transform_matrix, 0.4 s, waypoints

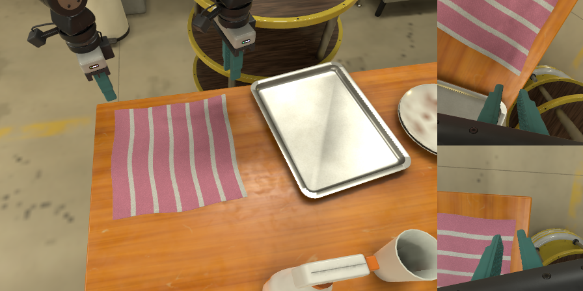R 424 -505 93, 0 0 -100, -96 -29 0, 25. L 422 -202 110, 0 0 -100, -96 -28 0, 25. Camera 945 -308 654, -50 6 -86, 15 99 -1
right matrix: 0.285 -0.958 0.000 0.424 -0.958 -0.285 0.001 -0.505 -0.001 0.000 -1.000 0.093; gripper: 0.025
left matrix: 0.285 -0.959 -0.004 0.422 -0.959 -0.285 0.005 -0.202 -0.006 0.002 -1.000 0.110; gripper: 0.025

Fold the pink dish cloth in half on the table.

right matrix: 0.001 -1.000 0.000 0.417 -1.000 -0.001 0.001 -0.518 -0.001 0.000 -1.000 0.057
left matrix: 0.001 -1.000 0.003 0.409 -1.000 -0.001 -0.001 -0.233 0.001 -0.003 -1.000 0.057
